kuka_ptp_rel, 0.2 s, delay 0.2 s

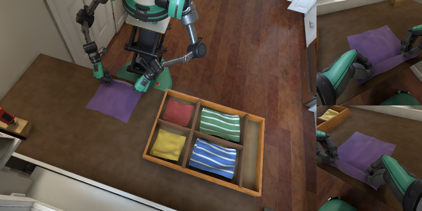R joints 30 37 -32 111 49 -67 45, 489 -76 762, -24 49 -84, 97 12 -21, 0, tips 15 37 125, 21 52 126, 4 49 126, -12 53 121, -27 49 109. L joints 29 36 -31 111 49 -69 45, 487 79 764, -24 -49 -84, -97 11 21, 0, tips 15 -38 126, 22 -53 126, 4 -51 127, -13 -46 121, -28 -49 109. Torso joints 190. Base. Camera 1098 355 1764, -47 -8 -88, -30 95 7

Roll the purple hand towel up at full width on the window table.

R: PTP_REL {A1 1.22, A2 -0.51, A3 -0.04, A4 -1.11, A5 0.94, A6 -1.17, A7 -0.18}
L: PTP_REL {A1 1.42, A2 -0.64, A3 -0.19, A4 -1.38, A5 0.68, A6 -1.03, A7 -0.29}
L: GRIP(0.2)
